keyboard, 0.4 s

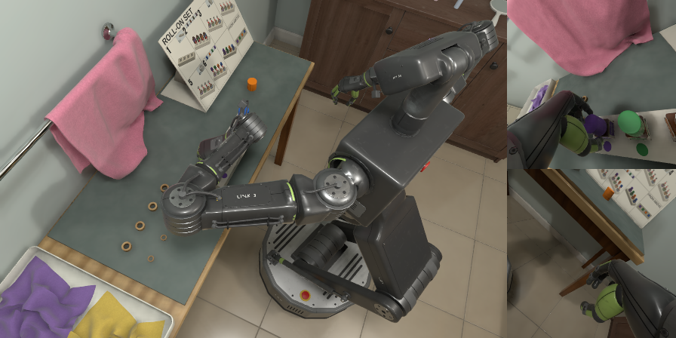R 435 1120 963, 0 100 0, -97 0 25, 33, tips 15 23 124, 23 71 125, 6 71 125, -10 41 66, -21 39 60. L -64 945 558, 0 100 0, 100 0 3, 29, tips 15 -16 124, 15 -77 125, 6 -43 74, -10 -40 66, -21 -39 59. Base. Camera 1836, 5 87 49, 100 -6 0

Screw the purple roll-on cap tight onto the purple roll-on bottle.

L> x7 thumb 0 -4 0 index 0 5 0
